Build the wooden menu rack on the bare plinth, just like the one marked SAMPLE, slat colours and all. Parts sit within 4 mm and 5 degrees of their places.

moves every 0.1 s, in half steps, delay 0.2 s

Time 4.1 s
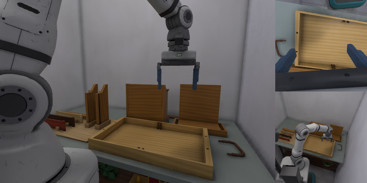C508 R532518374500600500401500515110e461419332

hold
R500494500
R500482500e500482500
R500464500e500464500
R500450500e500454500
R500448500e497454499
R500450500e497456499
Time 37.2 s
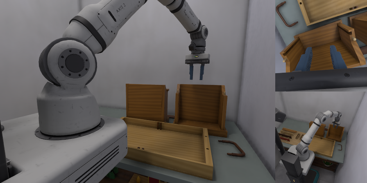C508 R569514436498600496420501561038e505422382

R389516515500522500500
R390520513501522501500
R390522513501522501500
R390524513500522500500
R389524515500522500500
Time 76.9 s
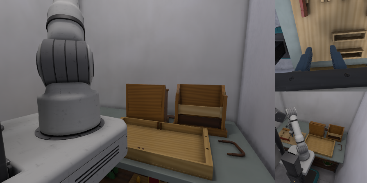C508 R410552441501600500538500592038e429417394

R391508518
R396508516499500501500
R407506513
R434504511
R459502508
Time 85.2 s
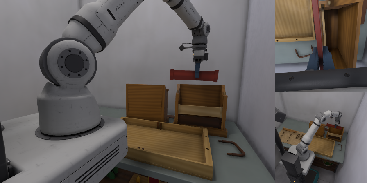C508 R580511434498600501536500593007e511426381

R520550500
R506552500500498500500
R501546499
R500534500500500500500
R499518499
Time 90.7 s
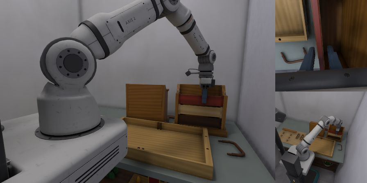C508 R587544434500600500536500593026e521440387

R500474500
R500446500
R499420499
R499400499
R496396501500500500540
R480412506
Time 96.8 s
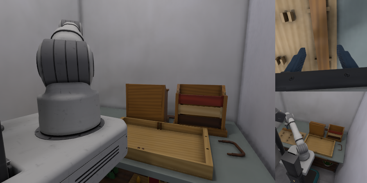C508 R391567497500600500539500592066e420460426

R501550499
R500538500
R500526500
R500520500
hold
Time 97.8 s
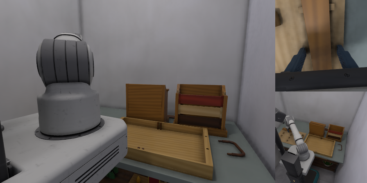C508 R391583497500600500539500592066e419469429

R500498500500500500460
R500498500500500500460
R500500500500500500460
R500500500500500500490
R500500500500500500490
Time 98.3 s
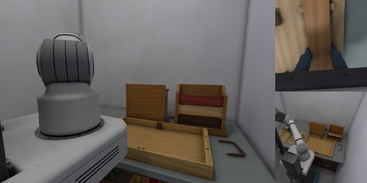C508 R391583497500600500539500592039e419469429

R500500500500500500490
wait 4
R499488499
R499472499
R500444500
R500422500
R500404500
R500396500
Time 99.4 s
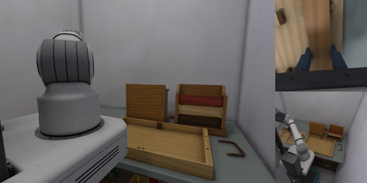C508 R391575497500600500539500592039e420461426

R500390500
R500390500
R500390500
R500390500500498500500
R503388500
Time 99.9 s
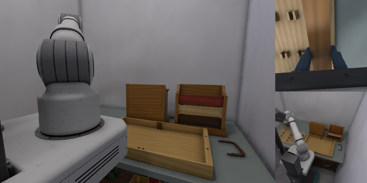C508 R391548497500600500539500592039e423446420

R510392498
R528406491
R551426485
R576452476
R594476469
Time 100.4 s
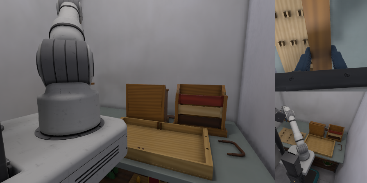C508 R395521496500600500538500592039e428434412

R604490467
R607496467
R607498467499498499500
R605500466
R605498466
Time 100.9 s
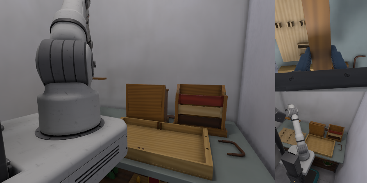C508 R420517488500600500538500592039e441422404

R605498466
R605498468
R605500468
R605500466
R605498466
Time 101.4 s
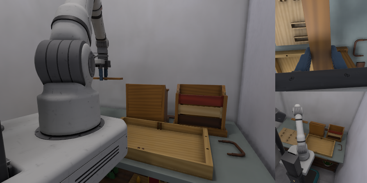C508 R448516480500600500537500593039e453415397

R605498466
R604500467
R605500468
R607498467
R605498466
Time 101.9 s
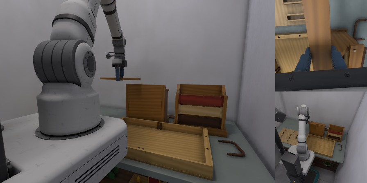C508 R476517471500600500537500593039e464412391

R605498466
R605498468
R605500468499498499500
R605500466
R605500466
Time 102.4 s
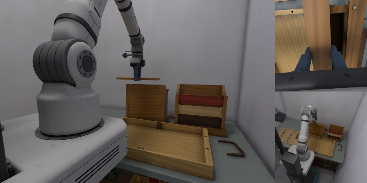C508 R503516463500600500537500593039e475412388

R605498466501500499500
R605498468
R604500467
R607500467
R607500467
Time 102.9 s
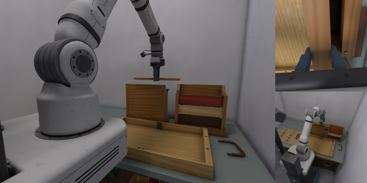C508 R531516454500600500536500593039e487415386

R605500466
R604500467
R605500468
R607500467499498499500
R603502466
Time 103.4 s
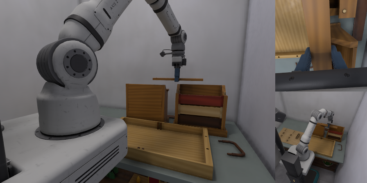C508 R559516445500600500537500593039e501421385

R589510471
R569522477
R544536486
R521546493
R507542498
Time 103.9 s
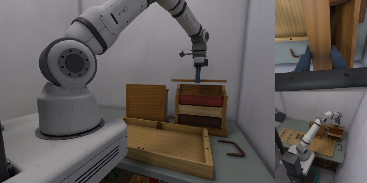C508 R581520438500600499536501593039e513431385

R501532499
R500518500
R499506499
hold
hold
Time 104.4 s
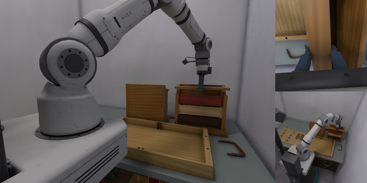C508 R583528438501600499536501593039e515433386

R500500500
R500502500
R500506500501500501500
R500508500
R503510500
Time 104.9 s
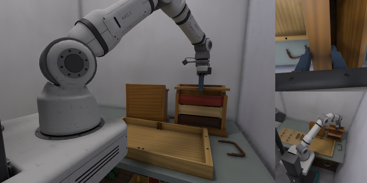C508 R583529438500600499536501593039e516433386

R500510500
R500510500
R500508500
R500508500
R500510500
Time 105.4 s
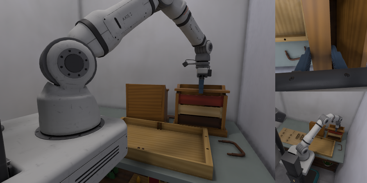C508 R583532438500600500536500593039e516435386

R499512499
R499510499
R500508500
R500508500
R500506500
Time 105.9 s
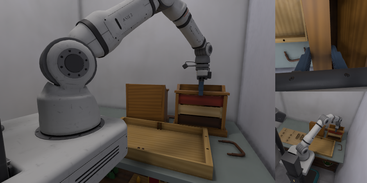C508 R583534438500600500536500593039e517436387

R500504500
hold
hold
R500500500
hold
hold
hold
R500500500500500500519
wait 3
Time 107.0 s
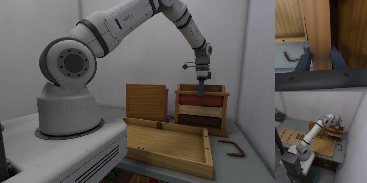C508 R583535438500600500536500593040e517436387

hold
hold
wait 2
R500492500
R500480500
R500460500
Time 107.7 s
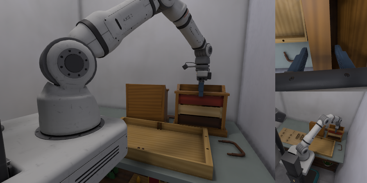C508 R583534438500600500536500593058e517436387

R500444497500500500522
R496436490
R493436479
R485442463
R481446448
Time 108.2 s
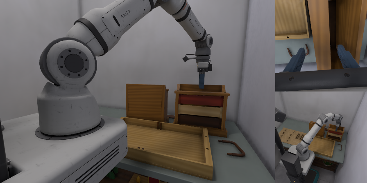C508 R582521436500600500536500593078e513430383

R478450442
R479456444
R484468459
R490480473
R496492487
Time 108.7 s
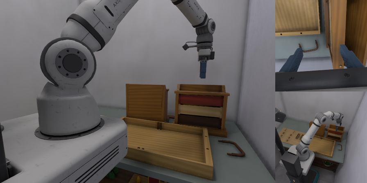C508 R578509423500600500536500593080e506419374

hold
hold
hold
hold
hold
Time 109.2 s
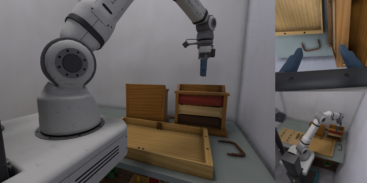C508 R577508421500600500536500593080e505418373

hold
hold
hold
hold
hold
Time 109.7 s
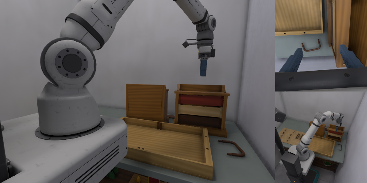C508 R577508421500600500536500593080e505418373

done
